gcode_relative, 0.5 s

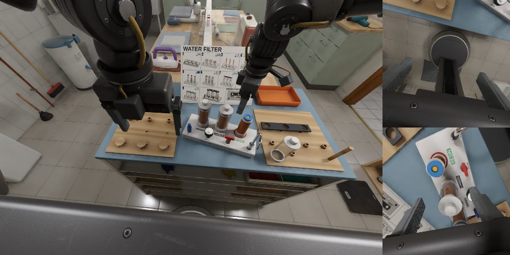R 512 -152 1109, 0 0 -100, -92 38 0, 77. L 297 110 1219, 0 0 -100, 0 -100 0, 110. Camera 124 6 1463, 59 5 -80, 9 -100 0

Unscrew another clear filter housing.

T1 G91 G1 X14.6 Y39.5 Z-8.2 A-0.3 B-0.2 C-34.3 S77.0
